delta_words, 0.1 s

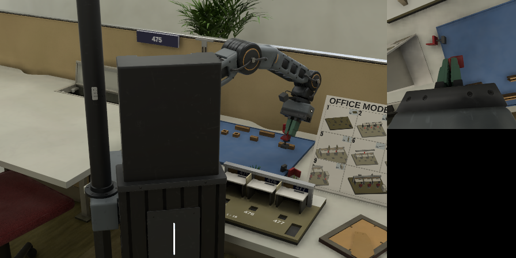R 331 693 1618, -32 85 -42, -80 0 60, 4. Base. Camera 812, 0 39 92, 100 0 0

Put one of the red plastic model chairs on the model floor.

R left 16 up 30 near 29 cw 5 close 4 B500500500
